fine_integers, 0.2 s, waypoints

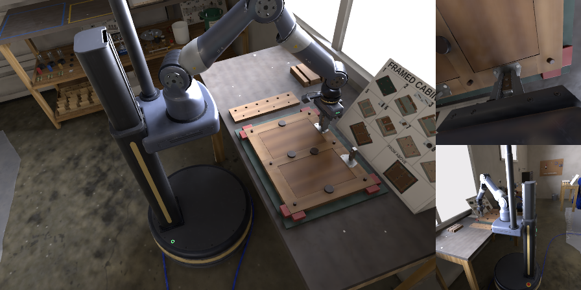R 535 -216 47, 0 0 -100, 1 100 0, 15. Base. Camera -22 -867 846, 14 66 -74, 94 -31 -10
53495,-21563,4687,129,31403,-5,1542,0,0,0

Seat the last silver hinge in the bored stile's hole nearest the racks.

53483,-21495,4286,129,31414,-5,4642,2,-2,1
